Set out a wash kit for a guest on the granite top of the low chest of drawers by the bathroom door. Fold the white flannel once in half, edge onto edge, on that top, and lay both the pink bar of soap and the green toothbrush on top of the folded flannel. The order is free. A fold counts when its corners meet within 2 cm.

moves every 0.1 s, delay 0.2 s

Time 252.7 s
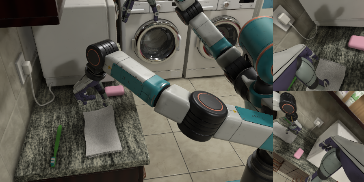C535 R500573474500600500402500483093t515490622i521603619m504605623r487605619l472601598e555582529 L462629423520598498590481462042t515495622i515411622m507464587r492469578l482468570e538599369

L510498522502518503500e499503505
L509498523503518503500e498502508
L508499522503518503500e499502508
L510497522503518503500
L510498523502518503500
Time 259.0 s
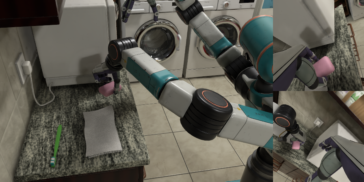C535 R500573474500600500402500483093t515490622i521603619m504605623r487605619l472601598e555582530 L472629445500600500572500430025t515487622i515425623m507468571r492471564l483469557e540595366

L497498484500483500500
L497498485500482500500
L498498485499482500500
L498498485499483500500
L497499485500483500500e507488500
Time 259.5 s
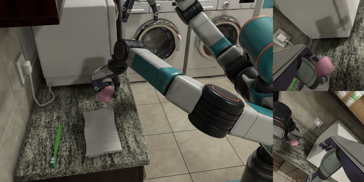C535 R500573474500600500402500483093t515490622i521603619m504605623r487605619l472601598e555582530 L470628437500600500591500458025t514487622i515425623m507468571r492471564l483469557e544588362

L497499485500482500500
L498498485500482500500
L498498485500483500500
L498499484499483500500
L497500485499483500500
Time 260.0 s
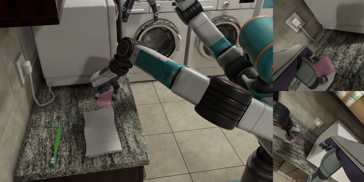C535 R500573474500600500402500483093t515490622i521603619m504605623r487605619l472601598e555582530 L469628429500600500599500487025t514487622i515425623m507468571r492471564l483469557e547583362

L498505487500484500500
L499511489500487500500
L499516493499492500500e499501503
L500516497e499502501
L501509500500499500500e500502498
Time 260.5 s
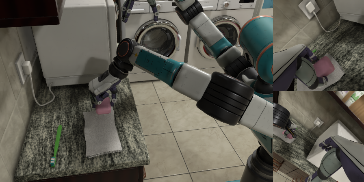C535 R500573474500600500402500483093t515490622i521603619m504605623r487605619l472601598e555582530 L468631421500600500598500521025t514487622i515425623m507468571r492471564l483469557e547581363

Le499502499
L500499500
hold
hold
hold
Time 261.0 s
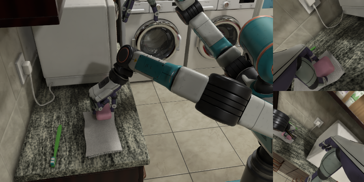C535 R501573474500600500402500483093t515490622i521603619m504605623r487605619l472601598e555582530 L468635420500600500597500524025t514487622i515425623m507468571r492471564l483469557e547582363

L501503500
L501508500
L500510500
L500509500
L501505500
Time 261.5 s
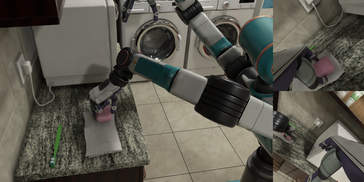C535 R500573474500600500402500483093t515490622i521603619m504605623r487605619l472601598e555582530 L468637420500600500597500524025t514487622i515425623m507468571r492471564l483469557e546583363

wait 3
L500501500t501489498i501511499
Lt500499500i500499500r500500499
Lt500501500r500501500
Lr499500500
Lt500501500i500499500r500499500
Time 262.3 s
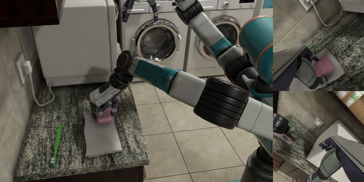C535 R501573474500600500402500483093t515490622i521603619m504605623r487605619l472601598e555582530 L467640420500600500597500524027t514487623i515423623m507468571r492471564l483469557e546584363

Lt500501500r500499500
L501499500t500505500i500495500m500500501
Lt501508499i500490499m500499508r500500503l500500502
Lt501506499i500492499m500498509r499500503l500500509
Lt500501500m500498509r499499509l500500507
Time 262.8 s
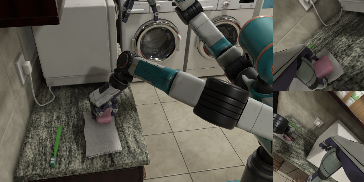C535 R500573474500600500402500483093t515490622i521603619m504605623r487605619l472601598e555582530 L468640420500600500597500524032t514491623i515420623m507468571r492471565l483469557e546584363

L500496500t500497500i500499500m499497508l499499509
L500491500t500496500m499498507r499498506
L501485500r500499503l500498505e504492503
L501479500r500499503
L500478500i500501500l500499502
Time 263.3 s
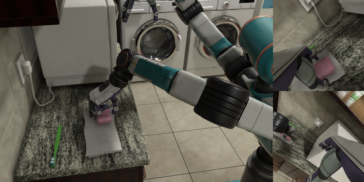C535 R500573474500600500402500483093t515490622i521603619m504605623r487605619l472601598e555582530 L467638420500600500597500524038t515492622i515413622m506464585r491469576l482469568e546584363

L500482500
L500489500l500500501
L501495500
hold
hold
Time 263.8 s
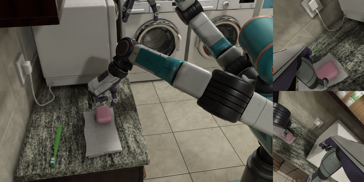C535 R500573474500600500402500483093t515490622i521603619m504605623r487605619l472601598e555582530 L467629420500600500597500524037t515491622i515414622m506464586r492469578l482468570e548580364

hold
Li500499500
Lt500504501i500494500
Lt500511501i500488498
Lt500516500i500485496
Lt500515500i500488497
Lt500509499
hold
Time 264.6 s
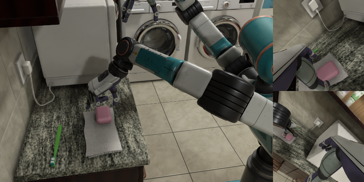C535 R500573474500600500402500483093t515490622i521603619m504605623r487605619l472601598e555582530 L468629420500600500597500524052t515501623i515403621m506464586r492469578l482468570e548580364

hold
hold
L495500496t500497500i500503501
L490501490500501500500t500493500i500506502
L483502483500502500500t500490500i500509503
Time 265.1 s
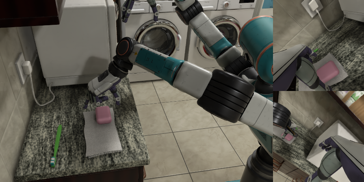C535 R500573474500600500402500483093t515490622i521603619m504605623r487605619l472601598e555582530 L467629420500600500597500524064t515509622i515397619m506464586r492469578l482468570e548580364

L476502478500502500500t500489500i500510503
L472503474500503500500t500490496i500510496e494513495
L470504471500503501500t500489489i500511490e494512496
L468504470500503501500t501490487i501511485
L468504470500503501500t501491489i501510487
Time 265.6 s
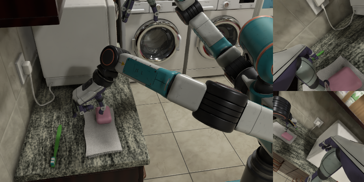C535 R500573474500600500402500483093t515490622i521603619m504605623r487605619l472601598e555582530 L457630410501600500598499520045t515496621i515409622m506464586r492469578l482468570e545585362

L469507471500503500500t501491492i501510492
L471509473t501491495i501510497
L476516480500502501500t501490496i501508499
L483521488t500496499i500502499r500500499
L490520494t500500499i500501500
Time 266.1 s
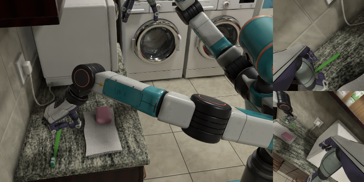C535 R500573474500600500402500483093t515490622i521603619m504605623r487605619l472601598e555582530 L439635392501600500599499515019t517479605i517427605m506464586r492469578l482468570e540597364

L495515498t500499500i500501500
L498508500i500503499
Lt500494499i501507498m500501497r500501496l501500498
L501499500t500498500i500501500m500500501r499500500l501500501
Lt500498499i500502500m500499500r499500500l501500500
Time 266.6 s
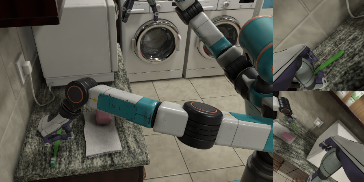C535 R500573474500600500402500483093t515490622i521603619m504605623r487605619l472601598e555582530 L435643390500600500599500514013t517475604i517430605m506464586r492469578l482468570e537604367

Lt500501500i499497501m500499502r500500502l500500502
L501500500
L501505499
L500510498
L500512499
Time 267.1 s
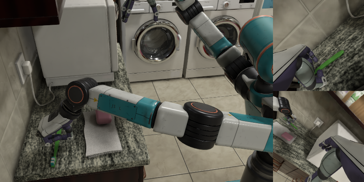C535 R500573474500600500402500483093t515490622i521603619m504605623r487605619l472601598e555582530 L435644390500600500599500514011t517474604i517431605m506464586r491469579l482468570e537604366

L501510500r500500499
L501505500
hold
hold
Lt501499500i500501501
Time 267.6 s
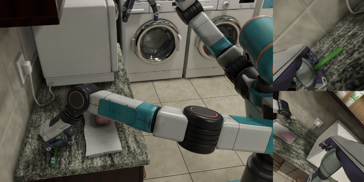C535 R501573474500600500402500483093t515490622i521603619m504605623r487605619l472601598e555582530 L435648389499600500599501514011t517474604i517431604m506464587r491469578l482468570e537605364

Lt500495500i500504501
hold
L501503500t500496500
Li500504500
Li500504500
Lt500499500i500504500
Lt500498500i500504500
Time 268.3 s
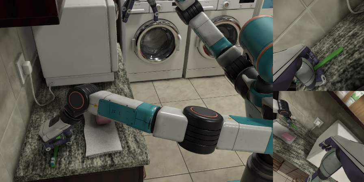C535 R501573474500600500402500483093t515490622i521603619m504605623r487605619l472601598e555582530 L435648389499600500599501514005t517469604i518434605m506464586r491469578l482468570e537606364

Lt500497500i500504500
Lt500497500i500504500
Lt500497500i500504500
Lt500499500i500500501
Lt500500499i500502499m500500499r500500498l501500499
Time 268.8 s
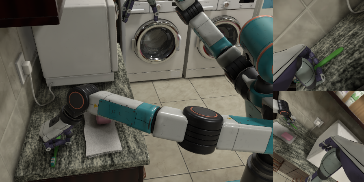C535 R501573474500600500402500483093t515490622i521603619m504605623r487605619l472601598e555582530 L435648389499600500599501514000t517466604i519440604m506464586r491469578l482468570e537606364

Lt501498498i501503498m500502496r500501496l502501497
Ll502501496
Lt501496499i501504499m500502496r500501496l502501496
Lt500497499m500502496r500501496l502501496
Lm501502496r500501496l501501496
Lm501501496r500501496l501500497
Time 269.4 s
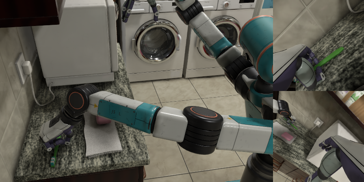C535 R501573474500600500402500483093t515490622i521603619m504605623r487605619l472601598e555582530 L435648389500600500599500514000t518464603i519441603m506466582r492470574l483469566e537606364

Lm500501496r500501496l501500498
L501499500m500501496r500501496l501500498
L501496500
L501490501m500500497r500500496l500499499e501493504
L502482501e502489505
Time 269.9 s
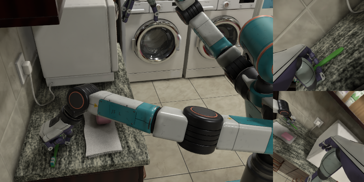C535 R500573474500600500402500483093t515490622i521603619m504605623r487605619l472601598e555582530 L435648389500600500599500514000t518464604i519441604m507468576r492471570l484470561e537606364

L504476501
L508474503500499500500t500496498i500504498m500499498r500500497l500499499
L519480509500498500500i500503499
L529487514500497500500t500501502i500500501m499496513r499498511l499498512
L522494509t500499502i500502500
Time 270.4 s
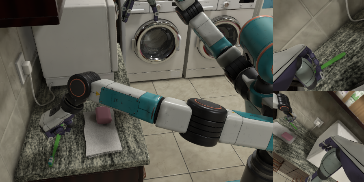C535 R500573474500600500402500483093t515490622i521603619m504605623r487605619l472601598e555582530 L438637391500600500599500515000t518461602i520445602m507467573r492471567l483469559e538600365

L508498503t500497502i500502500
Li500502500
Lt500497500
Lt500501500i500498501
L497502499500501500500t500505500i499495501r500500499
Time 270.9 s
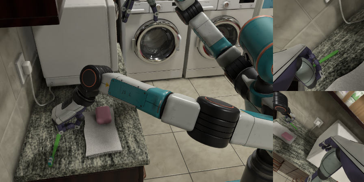C535 R500573474500600500402500483093t515490622i521603619m504605623r487605619l472601598e555582530 L445635394500600500599500517000t518459604i520446603m506464586r491469579l482468570e542594358

L492506497500503500500t500508501i499492502m500500501
L486511494500504500500t500510500i498490502
L480514492500506500500t499511499i498489501
L481514493500506500500t500508499
L486511495500504500500
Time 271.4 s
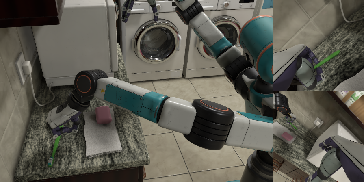C535 R501573474500600500402500483093t515490622i521603619m504605623r487605619l472601598e555582530 L440639392500600500599500512002t517467605i518437605m506464587r491469579l482468570e540597360

L492505496500502501500
L497501498500501501500
hold
hold
L500505501
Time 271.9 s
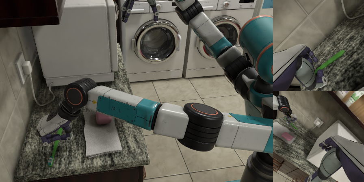C535 R501573474500600500402500483093t515490622i521603619m504605623r487605619l472601598e555582530 L435643389500600500600500506011t518474604i517431605m506464587r491469579l482468570e537604365

L500511500
L500512500
L500509500
L501504500
hold
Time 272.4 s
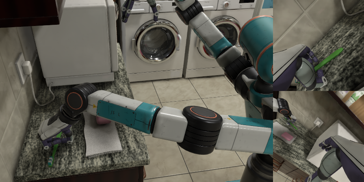C535 R500573474500600500402500483093t515490622i521603619m504605623r487605619l472601598e555582530 L434647390500600500600500506011t518474604i517431605m506464587r491469579l482468570e537606364

hold
Lt500498500i500501500
L501501500t500495500i501504500
hold
Li500504500
Lt500498500i500504500
Li500504500
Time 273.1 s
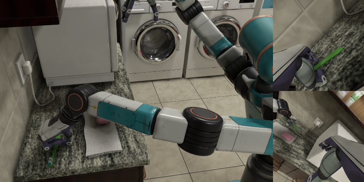C535 R501573474500600500402500483093t515490622i521603619m504605623r487605619l472601598e555582530 L435648390500600500600500507006t518470604i518434604m506464587r491469579l482468570e537606364

Lt500498500i501504500
Lt500498500i501504500
Lt500497500i501504500
Lt500497500i500504499
Lt500499500i499500500
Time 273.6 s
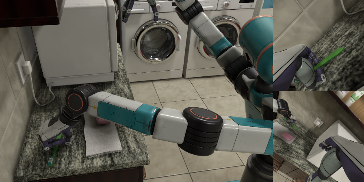C535 R500573474500600500402500483093t515490622i521603619m504605623r487605619l472601598e555582530 L435648390500600500600500507000t518467604i519439604m506464587r491469579l482468570e537606364

Lt500499499i500502499m500500499r500500498l501500499
Lt501498498i501503498m500502496r500501496l501501496
Ll502501496
Lt500497498i500505498m500502496r500501496l502501496
Lm501502496r500501496l501501496
Lm501502496r500501496l501501496
Li501504498m500501496r500501496l501501496
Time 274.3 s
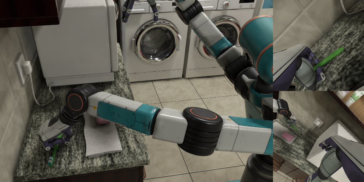C535 R501573474500600500402500483093t515490622i521603619m504605623r487605619l472601598e555582530 L435648390500600500600500507000t518465603i519441603m506466583r491470575l483469566e537606364

L500499500m500501496r500501496l501500497
L500497500m500501496r500501496
L500494500m500501496r500501496l500499498
L500492500
L501491500m500500498r500500496
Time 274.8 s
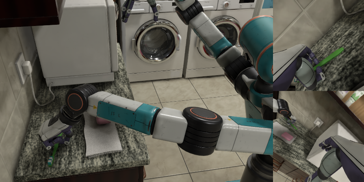C535 R500573474500600500402500483093t515490622i521603619m504605623r487605619l472601598e555582530 L435648390500600500600500506000t518464604i519441604m507468577r492471570l484470560e537606364

L501490500
L500487499m500499498
L501485500
L504484502500499500500
L508485504500498500500
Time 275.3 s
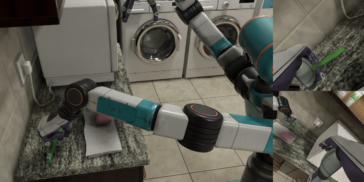C535 R500573474500600500402500483093t515490622i521603619m504605623r487605619l472601598e555582530 L435643390500600500600500507000t518464604i519441604m507468574r492472567l483469558e537605366

L516489507500497500500e508482484
L524494510500496500500e510478477
L528497511500495500500e511480478
L529499511500495499500e512483481
L529499512500495499500e510484487
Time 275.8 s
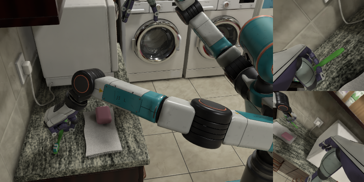C535 R500573474500600500402500483093t515490622i521603619m504605623r487605619l472601598e555582530 L440637392500600500599500510000t518464604i519441604m507467572r492472567l483469558e540597360

L528498512500495500500e510484490
L527499512500495500500
L526501511500495499500
L518507508500497499500
L509511504
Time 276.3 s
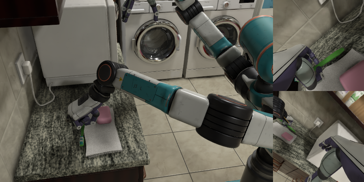C535 R501573474500600500402500483093t515490622i521603619m504605623r487605619l472601598e555582530 L456636400499600500598501521000t518464604i519441604m507467572r492472567l483469558e546588353

L503508501
hold
hold
hold
L501501500500498500500
L501503500500496500500
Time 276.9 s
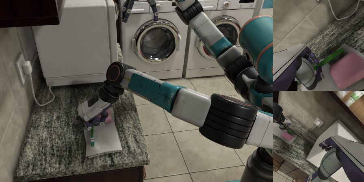C535 R500573474500600500402500483093t515490622i521603619m504605623r487605619l472601598e555582530 L461640402500600500597500523000t518464604i519441604m507467572r492472567l483469558e547587351

L500505500500496500500
L500507500500496500500
L500508500
L501508500
L501505500
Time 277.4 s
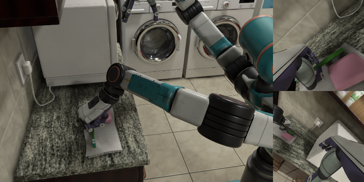C535 R500573474500600500402500483093t515490622i521603619m504605623r487605619l472601598e555582530 L461642402500600500596500529000t518464604i519441604m507467572r492472567l483469558e546588353

hold
hold
Lt500498499
Lt500499500i500501500r500500499
Lt500501500i500499500r500500501l500500501
Lr500500499l500500499
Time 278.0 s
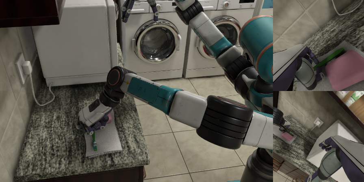C535 R500573474500600500402500483093t515490622i521603619m504605623r487605619l472601598e555582530 L461645402500600500596500530000t518464604i519441604m507467572r492472567l483469558e546589352

Lt500501500i500499500r500500499l501500500
Lt500501500i500499500r500500499l501500500
Lt500504500i499497500l500500501
Lt500507500i499494501m500499504r500500503l500501503
Lm500498508r500500504l499500505
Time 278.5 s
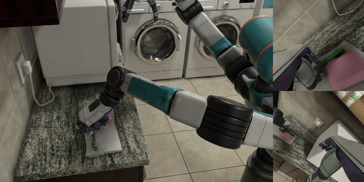C535 R500573474500600500402500483093t515490622i521603619m504605623r487605619l472601598e555582530 L461645402500600500596500530000t518466604i519439604m507467572r492472567l484469558e546589352

Lt500503500m500500507r500500505l500501507
L500498500m499498509r500499503l499499508
L500492500m499498507r500499503e502494503
L501483500m500499503r500499503l500498505
L503473500m500499503l500499502
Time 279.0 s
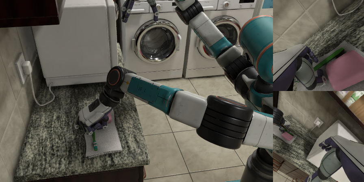C535 R500573474500600500402500483093t515490622i521603619m504605623r487605619l472601598e555582530 L461644402500600500596500530007t518472604i518433605m507467581r492471573l483470565e546589352

L506466499t499501500i499498500m500499502r500499502l500499502
L514462496t499505500i499495500l500499502
L523462494t499508502i499492500m500499501r499499501e517478490
L528465493t499510503i499490500r499499501
L528469494t498511505i498489505l500500501
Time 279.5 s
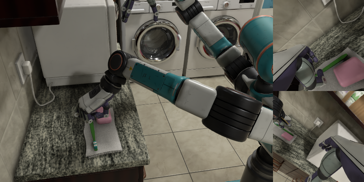C535 R500573474500600500402500483093t515490622i521603619m504605623r487605619l472601598e555582530 L464630401500600500596500530010t517473604i517431605m506464586r492470577l482468569e550582352

L522477495t498510507i498492507
L515484497i499493507
L507492498
Li500498502
hold
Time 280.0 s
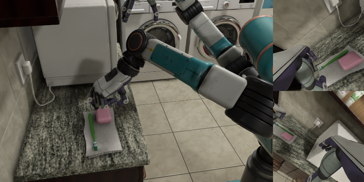C535 R501573474500600500402500483093t515490622i521603619m504605623r487605619l472601598e555582530 L477615399500600500595500530033t515488612i515417612m506464587r491469578l481468570e558574346

hold
hold
Lt500501500
hold
hold
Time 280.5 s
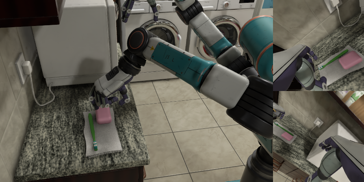C535 R500573474500600500402500483093t515490622i521603619m504605623r487605619l472601598e555582530 L477615398500600500596500530035t515489613i515415614m506464587r491469578l481468570e559574346

hold
hold
hold
hold
hold
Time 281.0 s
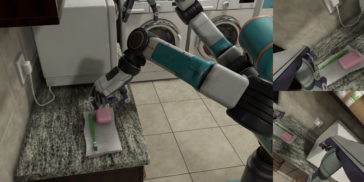C535 R500573474500600500402500483093t515490622i521603619m504605623r487605619l472601598e555582530 L477615398500600500596500530036t515490613i515415614m506464587r491469578l481468570e559574346

done
